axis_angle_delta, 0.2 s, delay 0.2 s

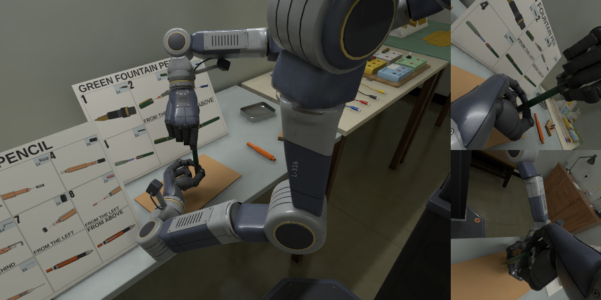R 408 173 167, -1 -2 -100, -80 60 0, 1, tips 19 35 106, 19 57 108, 6 44 63, -10 42 56, -22 41 51. L 408 159 98, 4 -100 6, -99 -3 11, 0, tips 17 -35 106, 19 -56 108, 6 -45 63, -10 -43 57, -20 -38 54. Base. Camera -101 520 611, 60 -53 -60, -66 -75 0

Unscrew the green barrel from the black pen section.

right position: -0.1 0.0 0.0; rotation: -0.02 0.02 1.00 4.0; gripper: 0.0; thumb: 0.1 1.8 -1.1; index: 0.3 -1.8 -1.2; middle: 0.0 0.1 -0.1; ring: 0.0 0.2 -0.1; little: 0.0 0.0 0.0
left position: 0.0 0.0 0.0; rotation: 0.98 0.11 -0.16 0.1; gripper: 0.0; thumb: 0.2 -1.9 -1.0; index: 0.3 1.7 -1.2; middle: 0.0 0.0 0.1; ring: 0.0 0.1 0.0; little: 0.1 0.0 0.0
base: 0.0 0.0 0.0
